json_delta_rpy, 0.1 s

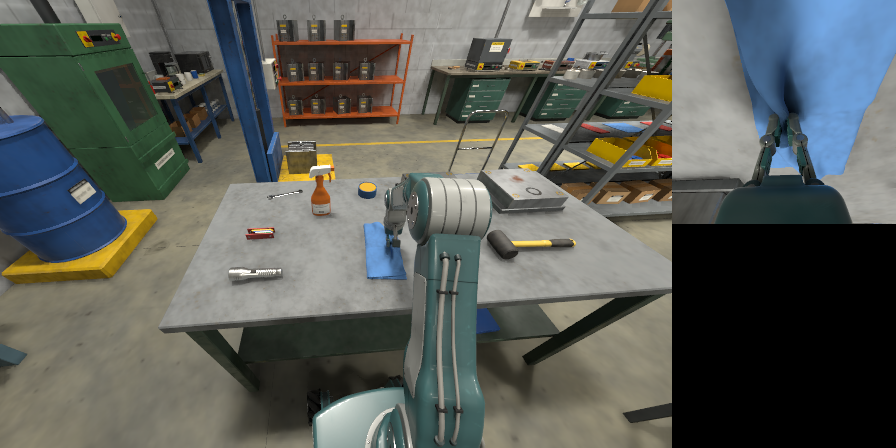R 554 -136 24, -1 -5 -100, 20 98 -6, 6. Base. Head -8 42. Camera 25 142 630, 73 -10 -67, -14 -99 0

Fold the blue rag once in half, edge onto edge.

{"arm": {"position": {"x": 0.7, "y": 5.6, "z": 6.2}, "rotation": {"roll": -6.0, "pitch": 1.4, "yaw": 0.4}, "grip": 0.09}}
